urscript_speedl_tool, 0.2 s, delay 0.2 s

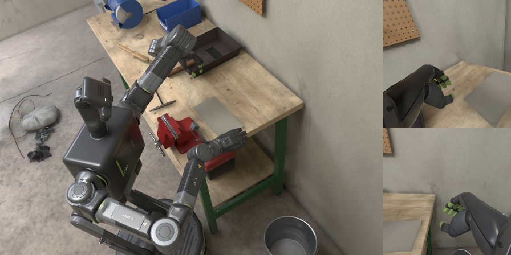R -6 1101 875, 18 74 65, 93 -34 14, 25, tips 15 27 124, 21 67 125, 4 67 125, -12 67 122, -28 69 109. L -152 1101 1282, 42 84 -34, -91 39 -15, 23, tips 15 -28 124, 21 -66 125, 4 -66 125, -13 -66 121, -27 -68 109. Camera 2144, -12 76 64, 99 16 0

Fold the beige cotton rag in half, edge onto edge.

halt
